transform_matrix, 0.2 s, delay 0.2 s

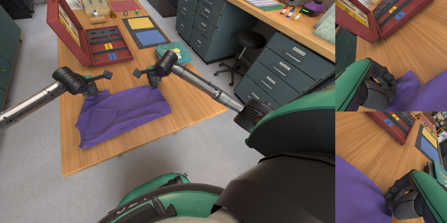R 564 -189 15, 0 -1 -100, 100 2 0, 0, tips 16 46 122, 21 58 126, 4 54 124, -12 50 122, -28 52 109. L 605 74 14, 5 0 -100, -100 -1 -5, 0, tips 17 -47 119, 22 -60 125, 5 -56 123, -13 -55 122, -28 -57 110. Base. Head -25 50. Camera 129 -33 485, 47 -28 -84, -42 -90 6
right matrix: -0.018 1.000 -0.001 0.564 1.000 0.018 -0.005 -0.189 -0.005 -0.001 -1.000 0.015; gripper: 0.000; thumb: 0.016 0.046 0.122; index: 0.021 0.058 0.126; middle: 0.004 0.054 0.124; ring: -0.012 0.050 0.122; little: -0.028 0.052 0.109
left matrix: 0.007 -0.999 0.051 0.605 -1.000 -0.007 0.001 0.074 -0.001 -0.051 -0.999 0.014; gripper: 0.000; thumb: 0.017 -0.047 0.119; index: 0.022 -0.060 0.125; middle: 0.005 -0.056 0.123; ring: -0.013 -0.055 0.122; little: -0.028 -0.057 0.110
base: 0.000 0.000 0.000
head: -0.443 0.864

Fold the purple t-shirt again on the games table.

right matrix: -0.018 1.000 -0.004 0.564 1.000 0.018 -0.007 -0.189 -0.007 -0.005 -1.000 0.013; thumb: 0.021 0.079 0.101; index: 0.020 0.032 0.114; middle: 0.005 0.044 0.119; little: -0.027 0.053 0.109
left matrix: 0.007 -0.999 0.048 0.601 -1.000 -0.007 0.002 0.074 -0.002 -0.048 -0.999 0.012; thumb: 0.021 -0.074 0.103; index: 0.019 -0.036 0.114; middle: 0.004 -0.046 0.119; ring: -0.013 -0.053 0.122; little: -0.028 -0.055 0.110
